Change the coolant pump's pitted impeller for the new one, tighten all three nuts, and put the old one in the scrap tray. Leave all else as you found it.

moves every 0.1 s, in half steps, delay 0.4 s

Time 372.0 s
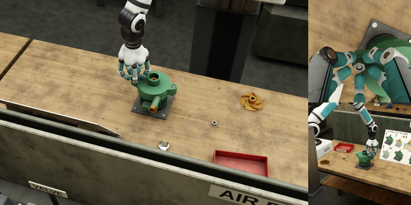C550 R484740486500600500559500419029t500478647i521493646m513518647r487518647l478493647e530599532

R501500502500606500500
R501500502498606501500
R501498502498606501500
R501498502500606500500
R501500502500606500500
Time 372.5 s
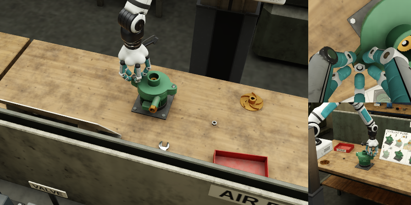C550 R483740486500600501464500407028t500478647i521493646m513517647r487518647l479493647e530599532

R501500502500608500500
R501498502500608500500
R501498502500606500500
R501500502498606501500
R501500502498606501500
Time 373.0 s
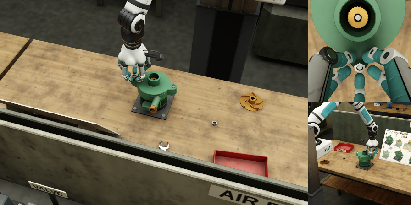C550 R483740486500600501402500479028t500478647i521493646m513517647r487518647l479493647e530599532

R501500502500606500500
R503500501500606500500
R503500501500606500500
R501500502500606500500
R501500502500606500500
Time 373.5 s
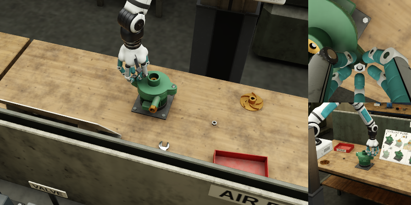C550 R483740486500600500430500572028t500478647i521493646m513517647r487518647l479494647e530599532

R500500500501606502500
R502500499501586502500
R502500499500544500500r497497500
R502500499r496497500
Rr497498500
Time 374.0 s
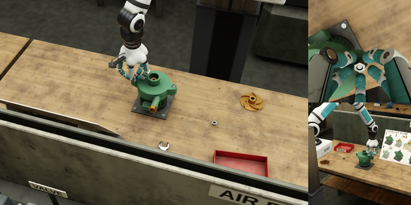C550 R484740486501600500522500598028t500478647i521493646m513517647r489520647l479494647e530599532

hold
Rt500503500i498501500m498498500r501498500l502500500
R499500503498498501500t500505500i496502500m497496500r504497500l504501500
R499500503498496501500t500505500i496502500m496496500l504501500
R500500504500494500500t500505500i495502500m496496500r503497500l505501500
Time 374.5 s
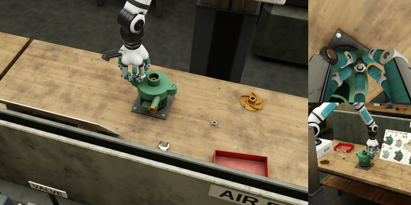C550 R484741486501600500558499582028t500478647i521493646m513517647r487517646l480494646e530600532

R502500504501494502500t500505500i495502500m496495500r503496500l505501500
R501500502501492502500t500501500i497501500m497495499r503496500l505501500
R501500502500472500500t500500499i500500499m500499499r503496500l505501500
R501502502500434500500r500500499l506501500
R501502502500406500500t500506498i493502497m496493496r503497497l504502497
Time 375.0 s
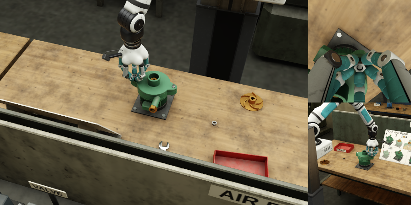C550 R483740486500600500555500583017t500484647i516495647m509513647r490513646l483495647e530599532

R499502503500394500500t500508497i488503495m493488494r507493495l508504495
R499502503500392500500t500510495i485505493m490484491r509490493l511505492
R501500502500392500500i487505493r509490493
R501500502500392500500m493485491
R501500502500392500500
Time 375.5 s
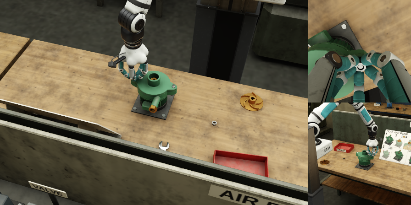C550 R484740486500600500506500600014t500486646i516495647m508514648r491511646l488495647e530599532

R500500500500392500500m495483492
R500500500500392500500m498482492
R500500500500392500500m501482492
R500500500500392500500m502484493l510505493
R500500500499392498500
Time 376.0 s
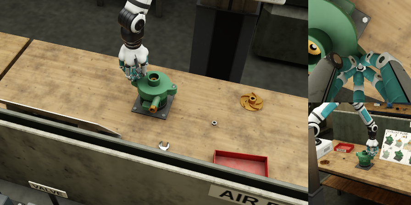C550 R484740486500600500419500559013t500486646i514495647m503515647r491510646l488495646e530599532

R502500499499392498500t499509495i487506492m502483493
R502500499500392500500
R502500499500392500500
R503500501500392500500
R504500500500392500500t499509495m502483493r508491493l510505494
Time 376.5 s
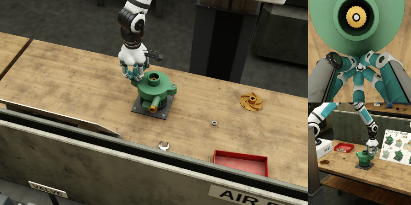C550 R483740486500600500407500464012t500486646i514495647m503514647r491510646l488495646e530599532

R504500500500392500500
R505500502500392500500
R505500502500392500500
R504500503500392500500t499510495i487507492r507491494l510504494
R504500503500392500500t499510495
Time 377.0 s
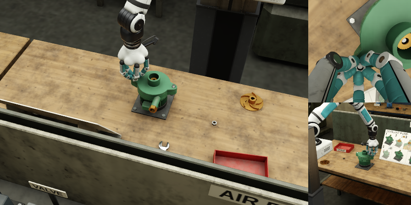C550 R483740486500600500480500402012t500486646i514494647m504513647r491509646l488495646e530599532

R504500503500392500500t499510495
R504500503500392500500t499510495
R504500503500394500500t498510495i486508492
R504500503500394500500t498510494
R502500504500392500500t498510494r507490493
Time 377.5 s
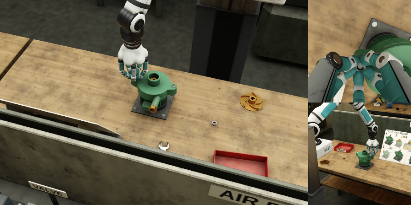C550 R483740486500600500572500430012t500486646i514494647m505513647r491509646l488495646e530599532

R502500504500392500500t498510494i486508491l509503495
R502500504500402500500t498510495
R500500504500438500500t498510495
Rt498510495
Rt498510495l509504495
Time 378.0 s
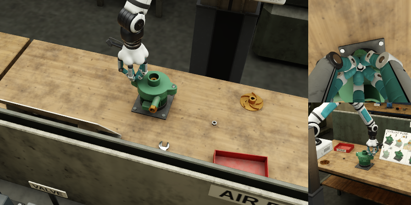C550 R483740486500600500597500523012t500486646i515495647m505513647r491509646l488495646e530599532

R499500503500500500500t498510494
Rt499508496i489506494m497490495r506493495l507503496
R499500503500502500500t500503499i496502498m500496499r502498499l502501499
R500500504500506500500t500499500i501500500m501500500r499500500l500499500
R502502504500510500500m501500500l499500500
R502502504500520500500t500499500i501500500m501500500r500500499
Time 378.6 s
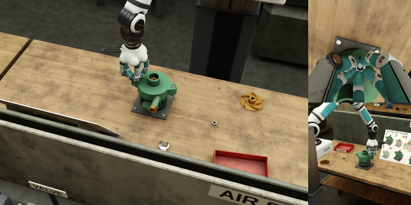C550 R484740486500600500582500557012t500486646i514495647m504513647r490509646l488494646e530599532

R499500503498554501500i501500500m502501500r500501500l499500500
R499500503498588501500t500497500i503499500m503503500r499503500l498499500
R501500502500604500500t500493499i506499499m507507500r497507500l494498499
R501500502500606500500t500493499i505499500m508506500r497508500l493498499
R501500502500606500500t500497500i502500500m508505500r499505500l493499500
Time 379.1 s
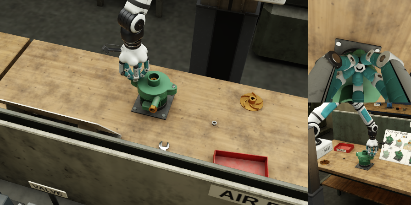C550 R484740486500600500589500546015t500484647i516494647m505514647r489510646l486494647e530599532

R501498502500606500500m506503500l497500500
R501498502500606500500l500501501
R501498502500606500500m500499501
R501498502500608500500m498499501
R503498501500608500500m497500501
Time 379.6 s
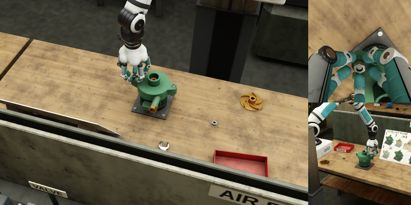C550 R483741486500600500589500454030t500477647i521493647m514520646r487518646l478492646e530599532

R502498499500606500500i501502500
R502500499500606500500
R501500502500606500500
R501498502500606500500
R501498502500606500500
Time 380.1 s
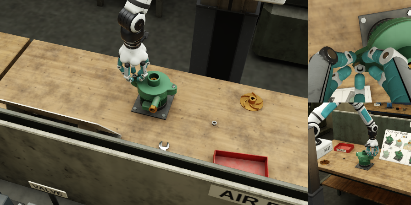C550 R483740486500600500509500400029t500478647i520493647m514519647r487518646l479493647e530599532

R501498502500606500500
R501498502500606500500
R499500503500606500500
R499500503500606500500
R501500502501606502500
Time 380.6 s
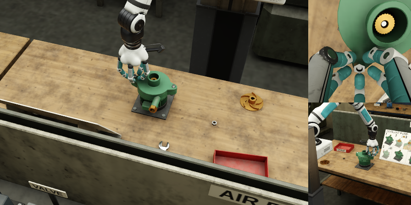C550 R484740486500600500421500439028t500478647i521493647m513518646r487518646l479493647e530599532

R500500500501606502500
R503500501498606501500
R501500502498606501500
R502500499500606500500
R503500501500606500500l501497500
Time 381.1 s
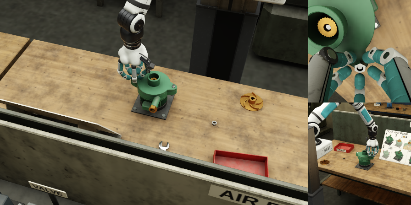C550 R484740486500600501406500533028t500478647i521493646m513518646r487518646l479493647e530600532

R501498502500606500500l500497500
R499498503500606500500
R499498503501606502500l500499500
R501498502501606502500l500501500
R503498501500580500500
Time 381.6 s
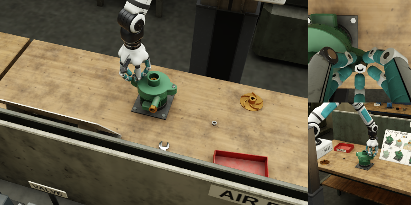C550 R484740486501600500476500597028t500478646i521493647m513518646r487518646l479493647e530600532

R501498502500536500500
R501498502
hold
hold
hold
